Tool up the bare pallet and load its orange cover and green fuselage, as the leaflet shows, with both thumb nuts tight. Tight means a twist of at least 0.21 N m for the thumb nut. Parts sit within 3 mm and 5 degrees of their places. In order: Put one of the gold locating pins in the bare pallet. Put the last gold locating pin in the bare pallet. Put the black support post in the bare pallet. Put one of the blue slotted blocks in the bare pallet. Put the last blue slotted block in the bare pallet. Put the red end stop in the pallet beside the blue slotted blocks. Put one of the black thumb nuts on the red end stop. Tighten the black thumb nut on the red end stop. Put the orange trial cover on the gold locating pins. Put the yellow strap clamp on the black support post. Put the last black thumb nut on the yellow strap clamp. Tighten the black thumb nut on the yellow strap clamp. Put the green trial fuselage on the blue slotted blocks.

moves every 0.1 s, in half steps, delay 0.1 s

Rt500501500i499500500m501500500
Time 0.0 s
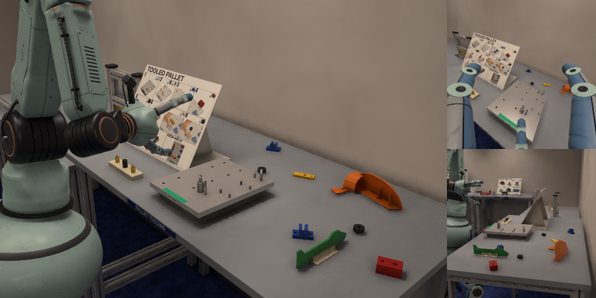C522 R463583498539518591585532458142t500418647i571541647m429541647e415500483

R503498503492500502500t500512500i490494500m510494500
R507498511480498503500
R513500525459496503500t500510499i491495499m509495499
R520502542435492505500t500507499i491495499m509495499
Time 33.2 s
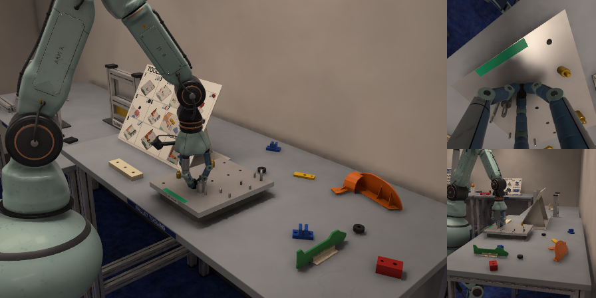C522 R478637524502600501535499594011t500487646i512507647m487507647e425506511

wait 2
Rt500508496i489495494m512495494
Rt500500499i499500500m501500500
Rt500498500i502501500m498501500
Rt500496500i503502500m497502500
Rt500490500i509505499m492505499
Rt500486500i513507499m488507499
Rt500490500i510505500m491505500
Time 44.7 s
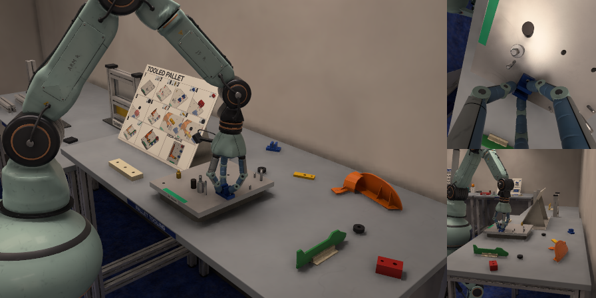C522 R500635514492599492578511562022t500481646i516509647m483509647e442514510

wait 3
Rt500491500i498504497m502504497
Ri500505497m501505497
Ri501506497m500505497
Ri502505499m499504499
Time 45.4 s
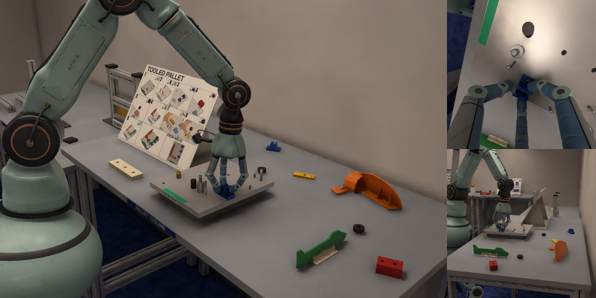C522 R500635514492599492578511562030t500473647i518512645m482512645e442514510

Ri502504500m498503500
Ri503502501m497502501
Ri504500502m495500502
Ri504498502m495499502
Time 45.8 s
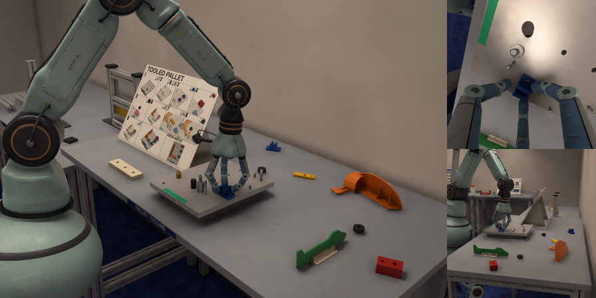C522 R500635514492599492578511562037t500472646i520516644m480516644e442514510

Rm497498502
hold
hold
R501492502
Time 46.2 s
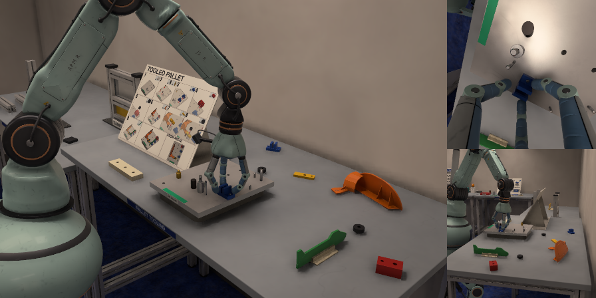C522 R500635514492599492578511562040t500472646i524514646m476514647e442514510

R502484506501500498500
R502474522504496493500
R502466545510492485500
R504466578516486475500
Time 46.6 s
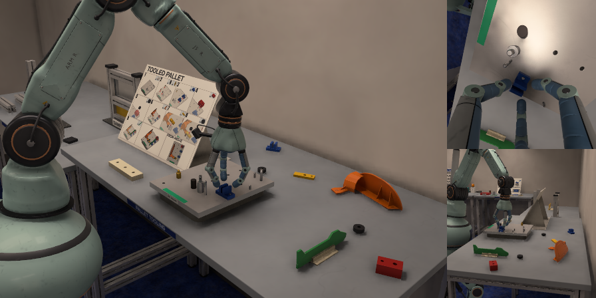C522 R500630519498600495577504564039t500472646i524514646m476514647e436511511

R507470602520482468500
R507478610523482463500
R509484601521484463500
R507490579515486471500
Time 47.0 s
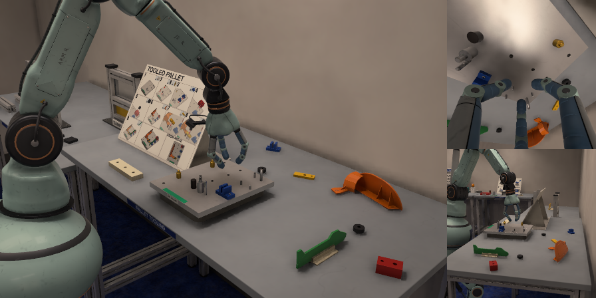C522 R503625541524596511565476572039t500472646i524514646m476514647e427507513

R503494551510490483500
R502500524506496492500
hold
R500500500
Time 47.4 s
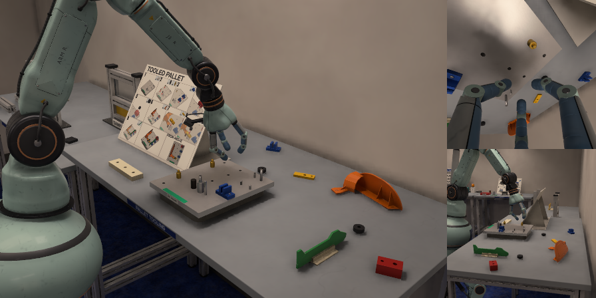C522 R504624548531594516560468573039t500472646i524514646m476514647e425507514

hold
hold
B503496500
B509489500
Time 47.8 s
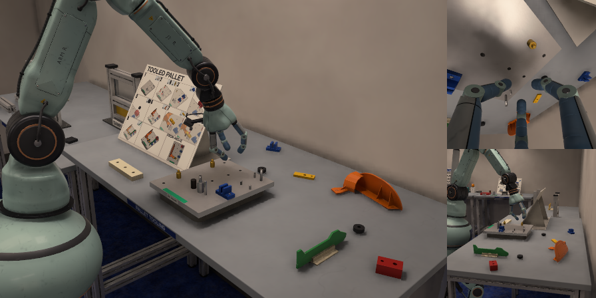C522 R504624548531594516560467573039t500472646i524514646m476514647e426507514

B516480500
R507504502500500500500 B521474500
B525470500
B526468500
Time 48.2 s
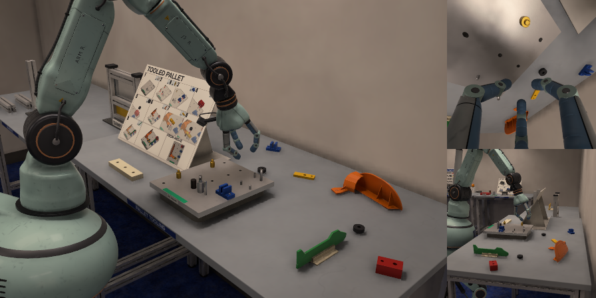C522 R517624551531594516560467573039t500472646i524514646m476514647e439507518

B525469500
B522473500
B519477500
B513484500
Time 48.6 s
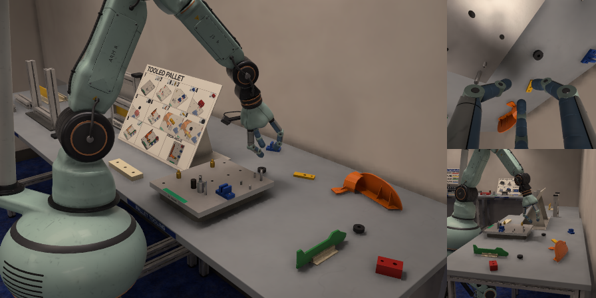C522 R533624555531594516560467573039t500472646i524514646m476514647e454507521

B507492500
hold
hold
hold
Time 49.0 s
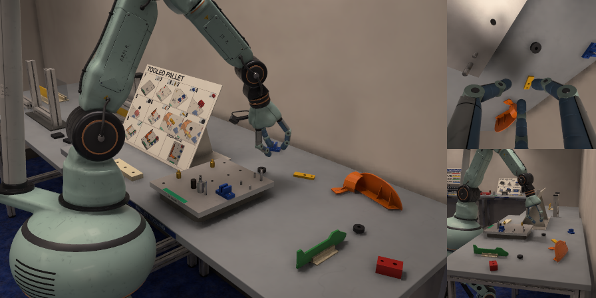C522 R535624556531594516560467573039t500472646i524514646m476514647e457507522

hold
hold
hold
R501498502
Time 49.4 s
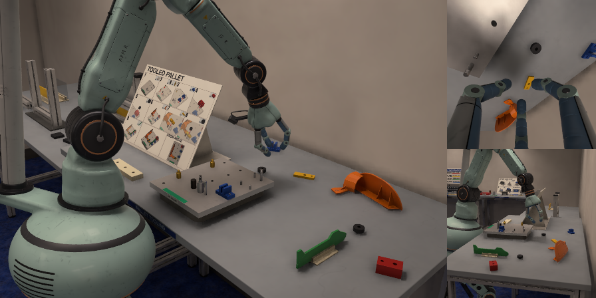C522 R535624556531594516560467573039t500472646i524514646m476514647e456507522

R502492514499498502500
R504486530497496505500
R506482561495490505500
R511482588495484505500
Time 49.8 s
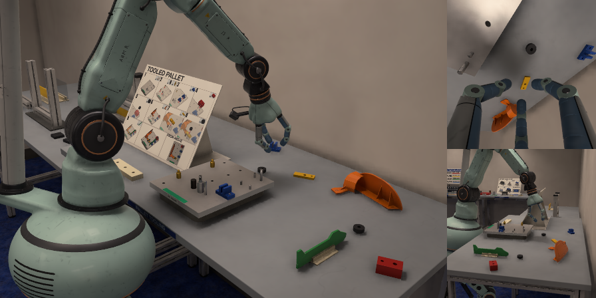C522 R536621563528595516558470576039t500472646i524514646m476514647e458508524

R513490610497482505500
R514502621499480504500
R513514627499480504500
R514522622495480505500
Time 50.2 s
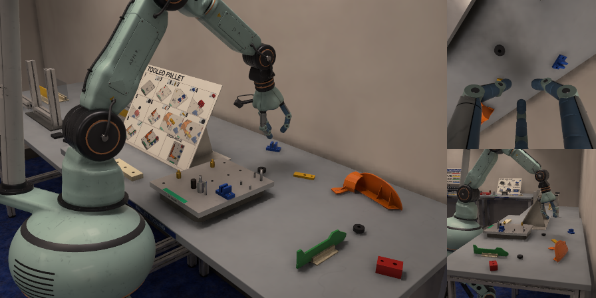C522 R539621588522596517547474584039t500472646i524514646m476514647e465516535

R517532624490480511500
R515540618484482517500
R515548602480484520500
R513548579480488520500
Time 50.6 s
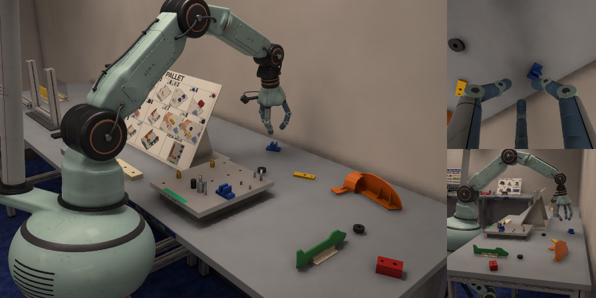C522 R542629613509599507537490592039t500472646i524514646m476514647e477538552

R507540550486492516500
R504528524494496510500
R502512508
R501504502
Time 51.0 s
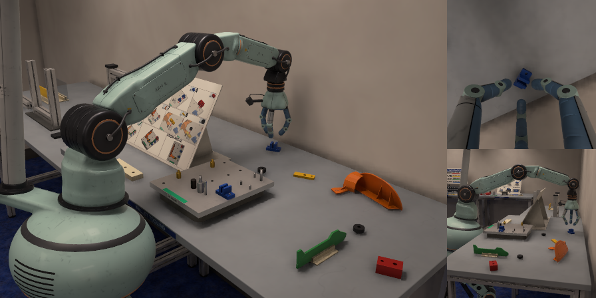C522 R543636620500600500534500594039t500472646i524514646m476514647e483556560

hold
hold
hold
R502506499
R504512499
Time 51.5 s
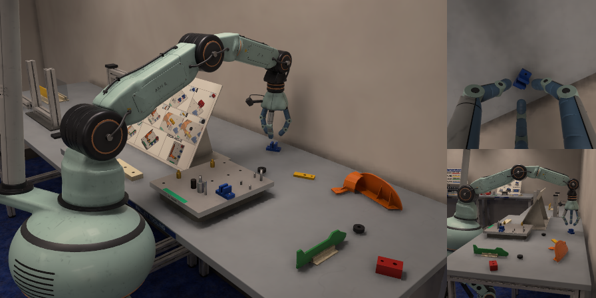C522 R543636620500600501534500594039t500472646i524514646m476514647e483556559

R506522498
R506532498
R503536497
R502532499
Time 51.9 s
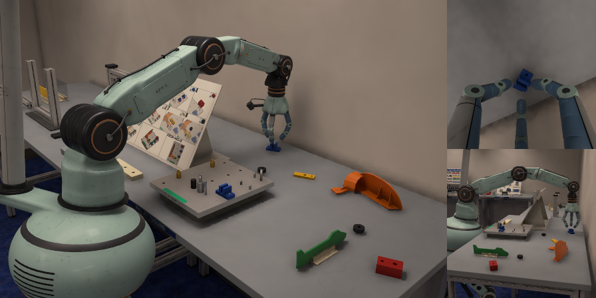C522 R544642620500600500534500594039t500472646i524514646m476514647e485559560

R500522500
R498516501
hold
R500502500
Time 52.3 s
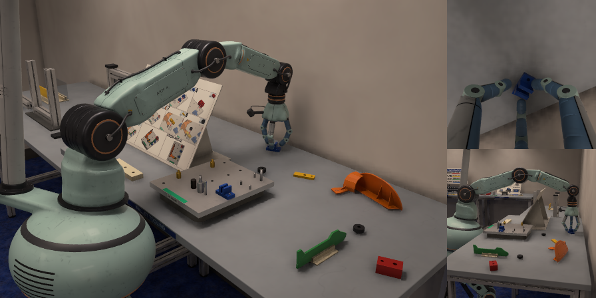C522 R544646620500600501534500594039t500472646i524514646m476514647e485560560

hold
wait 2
Rt500505500i492495501m505497500
hold
Rt500505500i496497500m505497500
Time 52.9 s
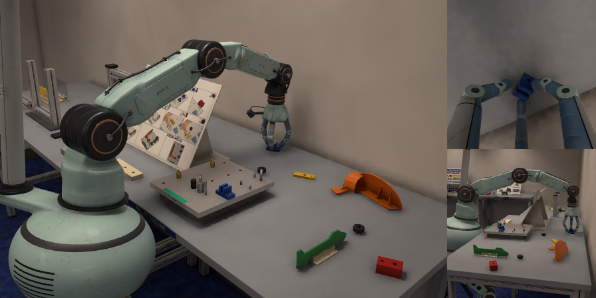C522 R544646620500600501534499594034t500475646i521512647m478512647e485560560

Rt500505500i497498499m505497499
Rt500501500i497498499m502499499
Rt500505498i490494496m508495496
Rt500511494i482490490m516491491
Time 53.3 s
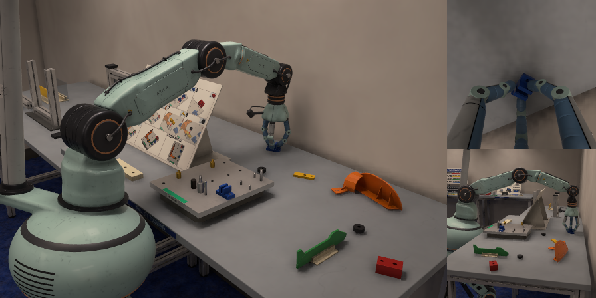C522 R544646620500600501534499594025t500479646i517509647m482510646e485560560

Rt500515492i477488486m522488487
Ri479490487m521491488
Rt500513494i477489486m523490487
Rt500514493i476488484m524490485
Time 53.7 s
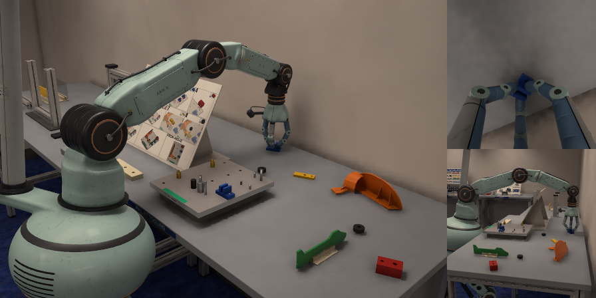C522 R544646620500600501534499594019t500483644i515507645m483507645e485560560

Ri475488484
Ri476488484
Rm524490486
R500498500
R500496500
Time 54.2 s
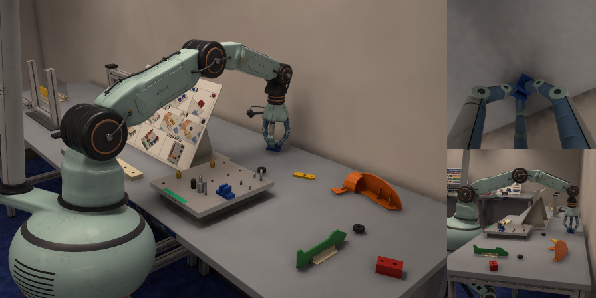C522 R544646620500600501534499594018t500483644i515506645m483507645e485560560

R500486500
R500476500
R500470500
R500470500
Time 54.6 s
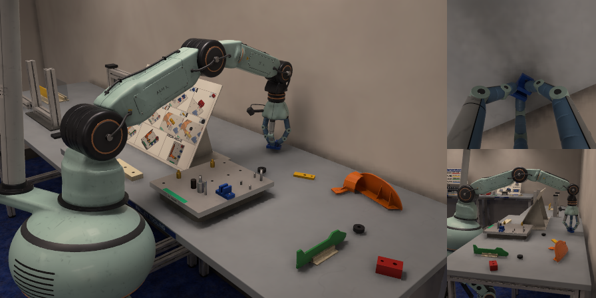C522 R544643620500600501534499594018t500483644i515506645m483507645e484558560

R500478500498498501500t500513493i475489484m524491486
R500490500
R500498500
hold
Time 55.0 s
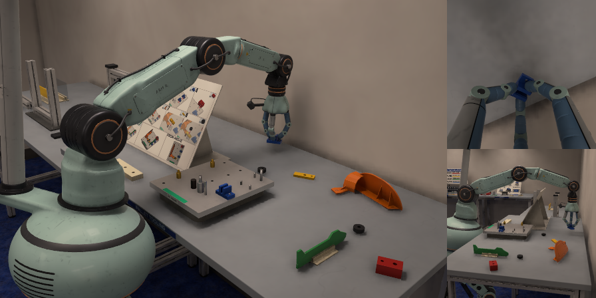C522 R544639620500600500533500594018t500483644i515507645m483507645e484558560

Ri474489483m525491485
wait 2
R497488490505502495500
R492476477510504491500
R483464453517508485500
